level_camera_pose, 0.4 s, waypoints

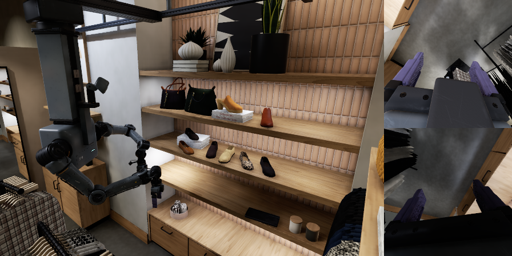R -227 863 1300, 0 100 0, 13 0 99, 94. L -403 889 1665, 0 100 0, -13 0 -99, 94. Base. Camera 1131, 0 27 96, 100 0 0
R443716575500600500513500599094 L399722666500600500487500401094 B500500500

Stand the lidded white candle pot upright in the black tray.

B590525598
